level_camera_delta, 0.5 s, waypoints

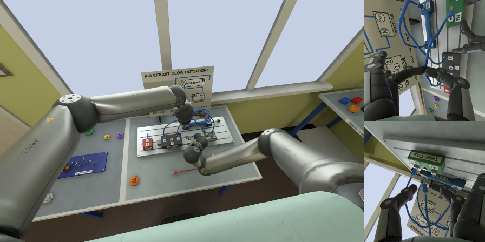R 127 726 453, 35 56 75, -88 46 7, 29, tips 0 -24 145, 23 103 129, 0 23 146, -23 102 129. L 17 604 499, 4 83 56, -7 56 -83, 0, tips 0 11 129, 23 -82 143, 0 -7 131, -23 -82 143. Base. Camera 845, 0 79 62, 100 0 0

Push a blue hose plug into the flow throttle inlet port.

R500500500500500500501t500500499i500499500m500500500r500500500 L500500500t500497498i500500500m500506496r500500500 B500500500
